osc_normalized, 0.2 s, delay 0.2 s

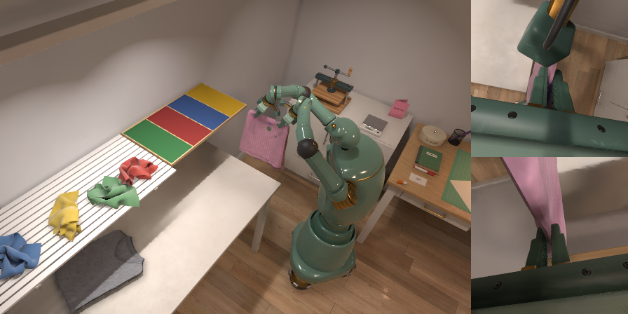R 601 -197 1145, 40 -17 -90, 39 92 0, 7. L 457 -133 1155, 42 -19 -88, -40 -92 1, 8. Base. Camera 511 1330 2302, 9 -71 -70, -98 -20 8

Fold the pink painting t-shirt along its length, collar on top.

[-0.002, 0.001, -0.005, 0.000, 0.000, 0.000, 0.93, 0.001, 0.001, -0.006, 0.000, 0.000, 0.000, 0.88, 0.000, 0.000, 0.000]
